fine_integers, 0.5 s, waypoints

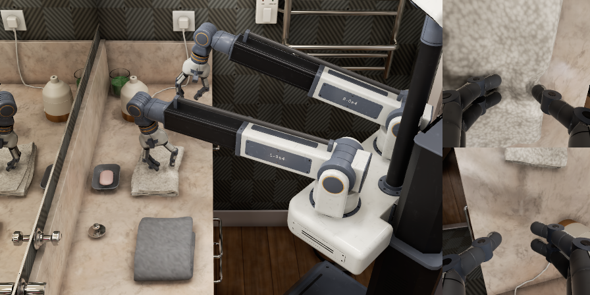R 702 135 173, 19 14 -97, 68 69 24, 34, tips 0 -26 146, 12 25 147, -12 25 147. L 605 349 43, -20 -17 -97, -73 -63 26, 35, tips 0 27 145, 12 -25 147, -12 -25 147. Camera -540 1280 1308, 53 -56 -63, -72 -70 1
70172,13535,17320,11451,27751,3101,3388,0,-2602,14574,1152,2490,14673,-1151,2501,14662,60493,34855,4264,26348,-12096,-1607,3525,0,2693,14538,1152,-2542,14661,-1151,-2541,14657

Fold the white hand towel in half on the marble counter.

70136,13534,17343,11446,27749,3101,3417,0,-2644,14601,1152,2520,14680,-1152,2471,14668,61223,35057,10040,27855,-13988,-249,3507,0,2740,14523,1152,-2601,14655,-1152,-2597,14653
